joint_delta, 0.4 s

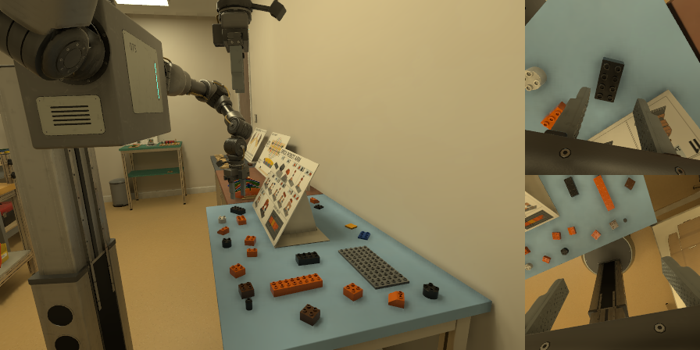R joints 142 21 -109 131 -58 37 -158, 364 -132 487, 0 0 -100, 0 -100 0, 110. L joints 78 67 -124 119 -51 -24 -87, 318 426 82, 0 0 -100, 67 74 0, 52. Torso joints 924. Camera 383 -737 439, 4 97 -23, 100 -5 -3

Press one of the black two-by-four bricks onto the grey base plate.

R500500500499500500500500 L481491499486518494491500
